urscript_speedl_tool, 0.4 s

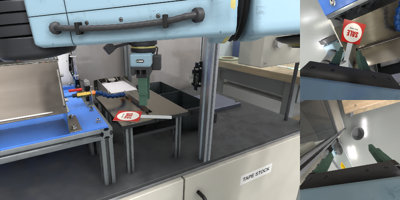R 742 48 870, 0 100 0, 89 0 45, 110. L -17 189 563, 0 100 0, 11 0 99, 41. Camera 402, 0 33 94, 100 1 0

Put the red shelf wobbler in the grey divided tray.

speedl(in_tool([0.000, 0.000, 0.000, 0.00, 0.00, 0.00]), a=5) # right
rq_move(0) # right
speedl(in_tool([-0.002, -0.002, 0.022, 0.00, 0.00, 0.00]), a=5) # left
rq_move(160) # left
